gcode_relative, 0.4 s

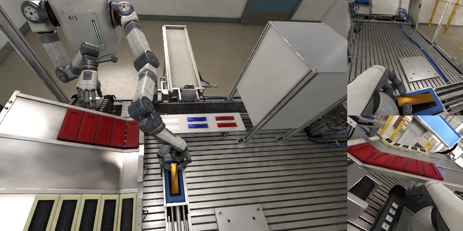R 371 40 134, 30 -2 -95, 95 -2 31, 96, tips 15 -12 123, 21 106 124, 4 106 125, -13 107 122, -28 104 102. L 714 359 196, 71 -4 -71, -3 -100 2, 7, tips 18 -31 107, 18 -61 109, 6 -45 63, -10 -43 56, -22 -42 51. Camera 854 309 708, -56 11 -82, 9 99 7

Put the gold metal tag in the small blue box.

T2 G91 G1 X-0.3 Y-0.2 Z-2.6 A1.1 B0.0 C0.0 S0.0
